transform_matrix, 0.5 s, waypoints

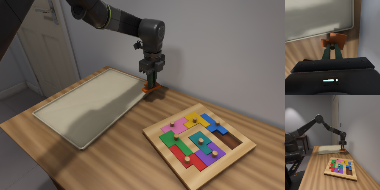R 744 -133 90, 2 0 -100, 97 -26 2, 14. Base. Camera 151 -397 513, 71 37 -60, 45 -89 -2
matrix: 0.258 0.966 0.017 0.744 0.966 -0.259 0.004 -0.133 0.009 0.015 -1.000 0.090; gripper: 0.014
base: 0.000 0.000 0.000

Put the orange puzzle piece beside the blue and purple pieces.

matrix: 0.797 0.601 0.063 0.695 0.601 -0.799 0.017 -0.269 0.060 0.025 -0.998 0.087; gripper: 0.000
base: 0.000 0.000 0.001
